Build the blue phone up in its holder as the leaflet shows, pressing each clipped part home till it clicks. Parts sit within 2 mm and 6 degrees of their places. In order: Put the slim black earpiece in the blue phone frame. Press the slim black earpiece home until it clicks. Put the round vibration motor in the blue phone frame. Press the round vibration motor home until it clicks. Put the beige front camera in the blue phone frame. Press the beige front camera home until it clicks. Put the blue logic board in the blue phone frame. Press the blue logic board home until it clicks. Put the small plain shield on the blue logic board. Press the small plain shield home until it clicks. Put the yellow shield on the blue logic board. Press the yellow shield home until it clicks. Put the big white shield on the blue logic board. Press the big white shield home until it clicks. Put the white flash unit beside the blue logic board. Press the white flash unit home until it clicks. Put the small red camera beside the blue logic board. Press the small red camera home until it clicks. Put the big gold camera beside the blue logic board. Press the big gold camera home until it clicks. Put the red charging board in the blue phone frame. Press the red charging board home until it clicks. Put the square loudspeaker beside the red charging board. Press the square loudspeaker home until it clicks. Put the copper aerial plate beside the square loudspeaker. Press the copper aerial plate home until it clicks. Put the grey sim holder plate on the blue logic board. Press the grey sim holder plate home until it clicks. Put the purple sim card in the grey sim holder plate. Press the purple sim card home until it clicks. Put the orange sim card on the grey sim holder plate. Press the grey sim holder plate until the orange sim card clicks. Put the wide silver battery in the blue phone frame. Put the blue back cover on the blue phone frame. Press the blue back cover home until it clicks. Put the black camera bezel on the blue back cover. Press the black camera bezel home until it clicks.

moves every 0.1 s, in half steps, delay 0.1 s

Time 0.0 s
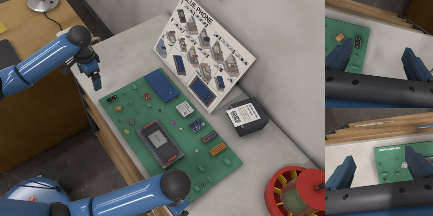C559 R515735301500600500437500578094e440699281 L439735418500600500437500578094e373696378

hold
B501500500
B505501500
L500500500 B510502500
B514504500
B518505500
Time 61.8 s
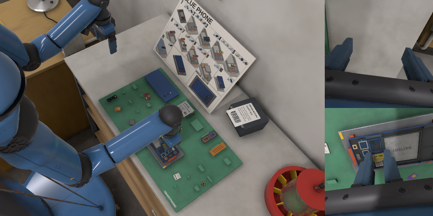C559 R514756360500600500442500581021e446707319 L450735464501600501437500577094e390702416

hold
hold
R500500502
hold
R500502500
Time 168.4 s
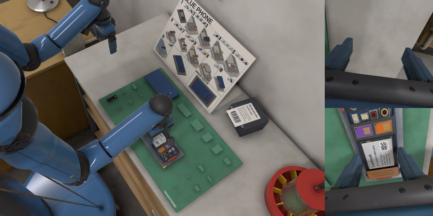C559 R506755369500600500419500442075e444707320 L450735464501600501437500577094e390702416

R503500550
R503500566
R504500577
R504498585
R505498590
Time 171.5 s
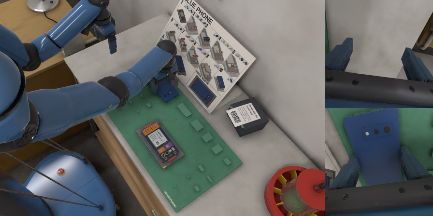C559 R511761431500600500419500442076e469679368 L450735464501600501437500577094e390702416

R500490500
R499484498
R498488483
R499492469
R500492449
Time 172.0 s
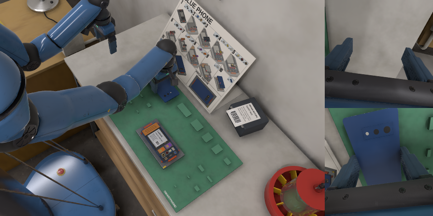C559 R510759428500600500419500442076e467684363 L450736465501600501437500577094e390702416

R500490430
R500490414
R497490407
R498490403
R498490403
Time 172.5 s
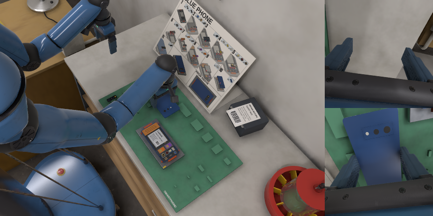C559 R510756405500600500419500442076e459698343 L450735464501600501437500577094e390702416

R498496403
R500500405
R500500403
R500500405
R498500413
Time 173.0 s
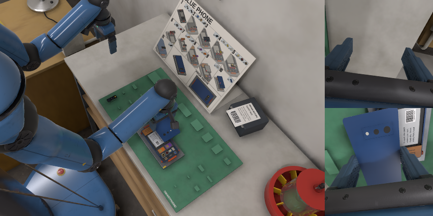C559 R510755378500600500419500442076e450705326 L450735464501600501437500577094e390702416

R498502423
R499504442
R499504461
R500502482
hold
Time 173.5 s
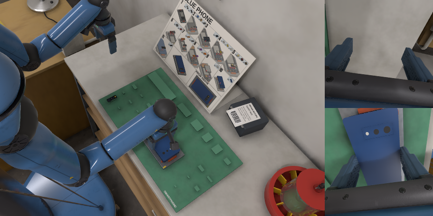C559 R509756364500600500419500442076e444707319 L450735464501600501437500577094e390702416

hold
R500500500
hold
R500504500
R500510500
R500510500
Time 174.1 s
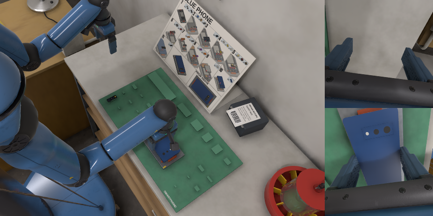C559 R509756364500600500419500442076e444707319 L450735464501600501437500577094e390702416

R500506500
R500502500
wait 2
R500500500500500500514
R500500500500500500504
hold
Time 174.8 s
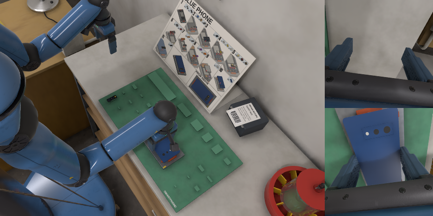C559 R509758364500600499419500442076e444707319 L450735464501600501437500577094e390702416

hold
R500496500
R498488500
R500486500
hold
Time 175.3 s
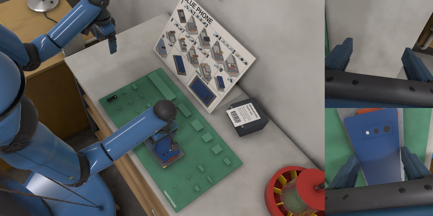C559 R509756364500600500419500442080e444707319 L450735464501600501437500577094e390702416

R500498500
hold
hold
R498500500500500500465
hold
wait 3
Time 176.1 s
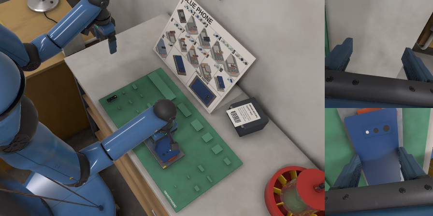C559 R509756364500600500419500442056e444707319 L450735464501600501437500577094e390702416

hold
hold
R500504500
R500508500
R500510500
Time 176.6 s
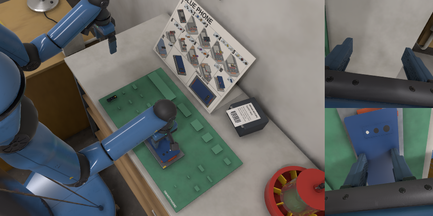C559 R509756365500600500419500442045e444707319 L450735464501600501437500577094e390702416

R500512500
hold
hold
hold
R500500500500500500506 L493500511
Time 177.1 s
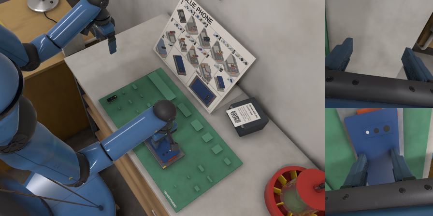C559 R509757365500600500419500442045e444707319 L450735464501600501437500577094e390702416

R498490501 L482500523
R489488510 L471500534
R476492521 L466498541
R458496537 L469498536
R444498553 L476500525
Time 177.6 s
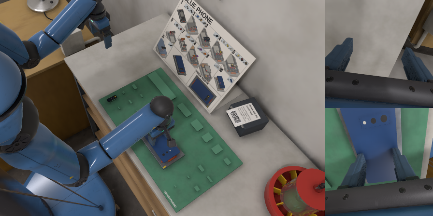C559 R506755368500600500419500442051e443707319 L443735472501600501437500577094e389702418

R436500563 L487500511500500502500
R430500568 L497500503
R428500567
R428502569
R426504571
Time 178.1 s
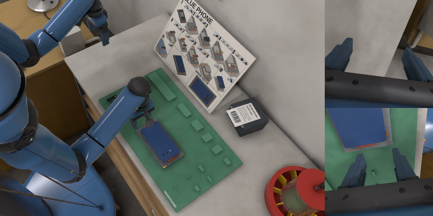C559 R487755386501600499419500442051e441707322 L441735475500600501437500578094e388701420

R426506571
R426508571
R428506569
R433506564
R443506558
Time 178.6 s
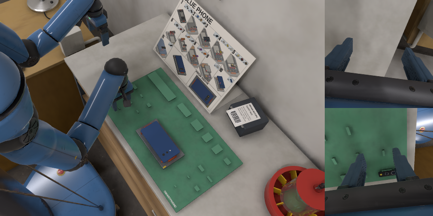C559 R465757407501600499419500442051e440705332 L441735475500600501437500578094e388701420

R457506543
R471504528
R485502513
hold
hold
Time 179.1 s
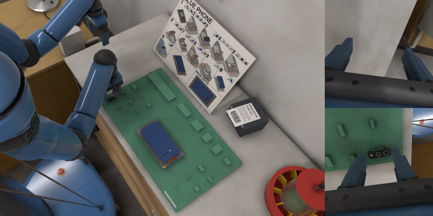C559 R458758414500600500419500442051e439704337 L441735475500600501437500578094e388701420

hold
hold
hold
R500508500
R500516498
R500516498
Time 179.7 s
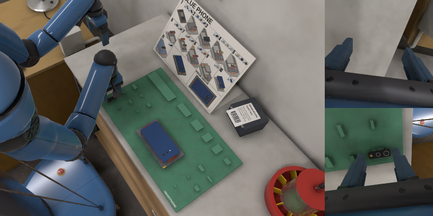C559 R458760414500600500419500442051e439704337 L441735475500600501437500578094e388701420

R500510498
R500504500
hold
hold
hold
R500500500500500500488
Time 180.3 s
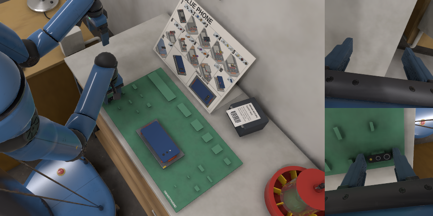C559 R458762414500600500419500442051e439704337 L441735475500600501437500578094e388701420

hold
hold
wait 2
R500498500500500500494
R500494498
R500488498
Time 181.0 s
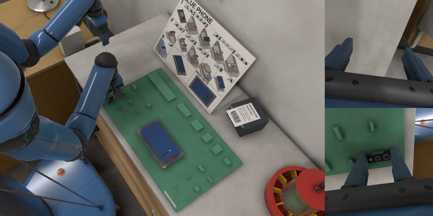C559 R458761414500600500419500442043e439704337 L441735475500600501437500578094e388701420

R506488493
R514492483
R530494468
R544492453
R556488439
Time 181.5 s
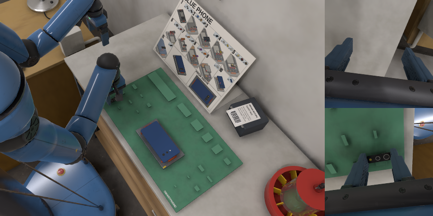C559 R463759409500600500419500442043e439705332 L441736475500600501437500578094e388701420

R566486431
R569486428
R569488426
R571490426
R571496426
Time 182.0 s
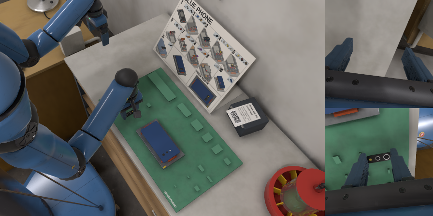C559 R481755389500600500419500442043e439707321 L441735475500600501437500578094e388701420

R571500426
R570500428
R570500428
R569500426
R566498429
